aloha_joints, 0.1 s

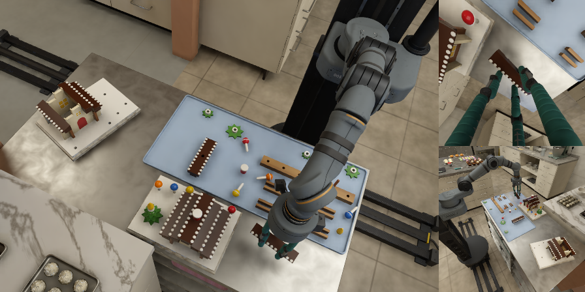R joints -11 15 56 61 -19 68 -101, 721 -10 79, 9 -2 -100, -98 19 -9, 44. Torso joints 757. Base. Camera 1064 -89 1008, -50 -16 -85, -43 90 8
[-0.192, 0.264, 0.973, 1.061, -0.340, 1.194, -1.770, 0.35, 0.757, 0.000, 0.000, 0.000]

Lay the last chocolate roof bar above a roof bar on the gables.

[-0.227, 0.364, 0.829, 1.220, -0.336, 1.192, -1.801, 0.30, 0.754, 0.000, 0.000, 0.000]
